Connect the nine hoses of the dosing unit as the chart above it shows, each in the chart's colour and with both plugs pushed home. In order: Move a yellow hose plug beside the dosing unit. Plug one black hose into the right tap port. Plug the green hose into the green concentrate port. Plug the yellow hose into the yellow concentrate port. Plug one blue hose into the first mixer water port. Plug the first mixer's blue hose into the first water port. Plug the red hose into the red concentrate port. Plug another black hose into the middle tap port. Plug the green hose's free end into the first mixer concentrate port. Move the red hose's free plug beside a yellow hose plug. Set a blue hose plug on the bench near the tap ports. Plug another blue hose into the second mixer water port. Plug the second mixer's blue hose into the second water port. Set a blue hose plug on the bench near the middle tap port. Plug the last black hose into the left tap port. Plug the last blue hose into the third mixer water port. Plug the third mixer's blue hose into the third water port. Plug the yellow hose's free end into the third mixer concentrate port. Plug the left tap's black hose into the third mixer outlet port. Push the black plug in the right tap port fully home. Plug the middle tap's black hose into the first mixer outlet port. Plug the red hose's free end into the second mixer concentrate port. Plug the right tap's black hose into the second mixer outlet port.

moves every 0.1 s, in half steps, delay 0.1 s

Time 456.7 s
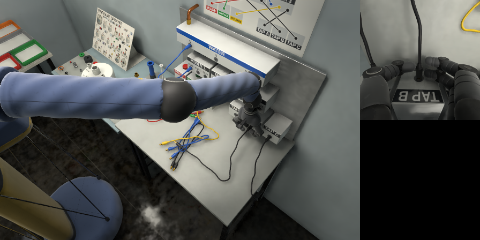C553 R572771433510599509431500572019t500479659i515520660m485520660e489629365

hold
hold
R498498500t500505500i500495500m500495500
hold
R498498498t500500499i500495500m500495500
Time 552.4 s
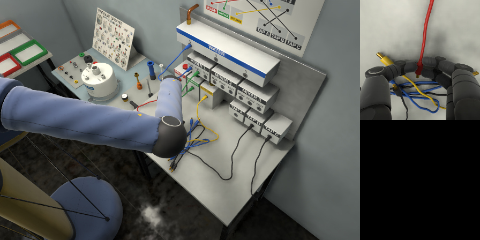C553 R478789443507600494563500578008t500483659i515513660m485513660e482654352

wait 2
Ri500496498m500495498
Rt500501499i500501499m500501499
Rt500496500i500506500m500506500
Rt500494501i500508500m500508500
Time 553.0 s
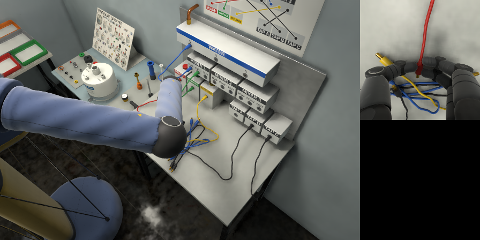C553 R478789443507600494563500578008t500483659i515514660m485514661e482654352

Rt500494501i500507500m500507500
Rt500497500i500504500m500504500
hold
hold
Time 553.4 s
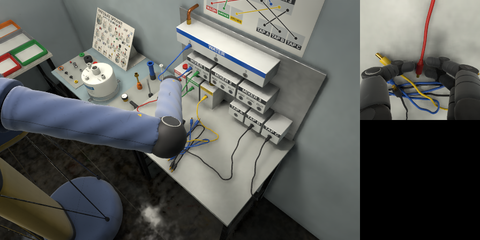C553 R478789443507600494563500578022t500477659i515522660m485522660e482654352

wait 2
R498496500
R498494500
R498490500
R496484500e504490498
R496480500
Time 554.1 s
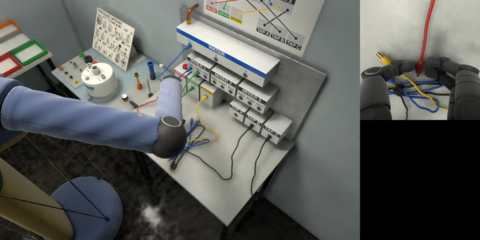C553 R478788443507600494563500578022t500477659i515522660m485522660e482654352

R498474500
R500476500
hold
hold
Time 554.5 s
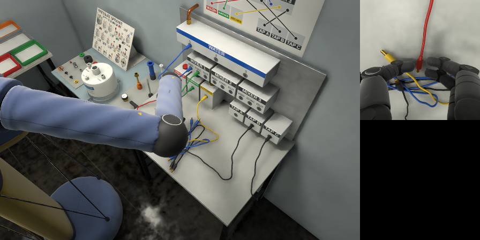C553 R478784443507600494563500578022t500477659i515522660m485522660e483651351

hold
hold
R496490498500494500500
R496484494500488500500
R496476492500482500500
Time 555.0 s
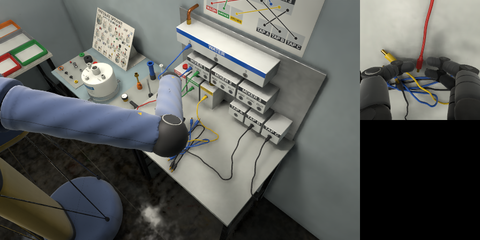C553 R478783443507600494562500579022t500477659i515522660m485522660e483651351

R496474490500478500500
R496470492500472500500
R496472492500466500500
R498478490500464500500e504478482
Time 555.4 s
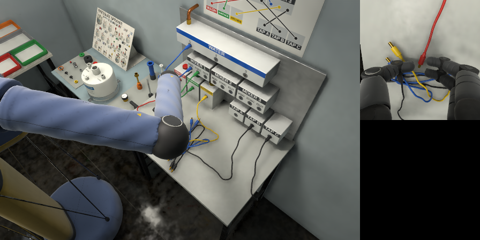C553 R478779441508600496548500588022t500477659i515522660m485522660e484648347

R498484490500464500500
R498486492500462500500
R496488492500462500500
R498492490500464500500
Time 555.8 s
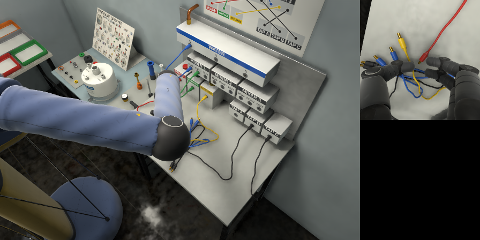C553 R478775439509600498522500597022t500477659i515522660m485522660e484644344

R498494490500464500500
R498494492500464500500
R498494494500464500500e502486488
R498494494500464500500
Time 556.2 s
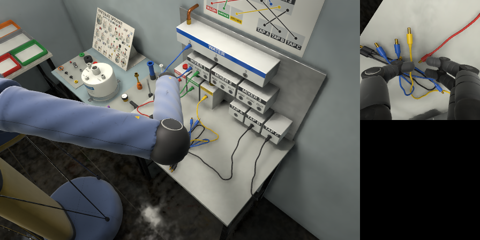C553 R478774437509600500495500600022t500477659i515522660m485522660e484642340

R498494494500464500500
R498494494500464500500
R496494494500464500500
R496496494500462500500
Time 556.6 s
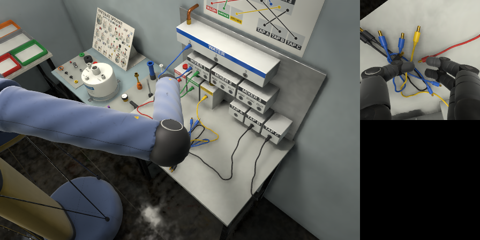C553 R478774436508600503469500595022t500477659i515522660m485522660e485639338

R498496494500462500500
R498496494500464500500
R498496492500464500500e500488486
R496496492500464500500
